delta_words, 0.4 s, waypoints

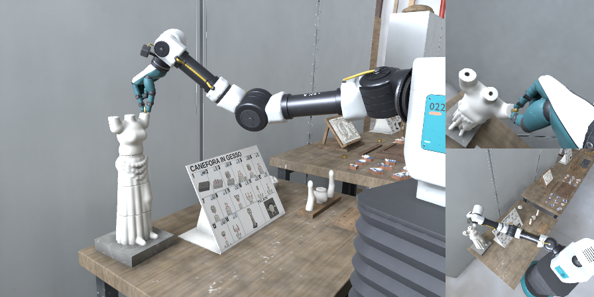R -245 133 1137, 0 100 0, -87 0 49, 2, tips 16 31 124, 17 52 126, 7 45 63, -10 43 56, -22 42 51. Base. Camera 585, 0 22 97, 100 -1 0

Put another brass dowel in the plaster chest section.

R right 1 up 35 near 16 ccw 1 open 18t499493500i498519499m500499506r500499504l500498504 B500500500
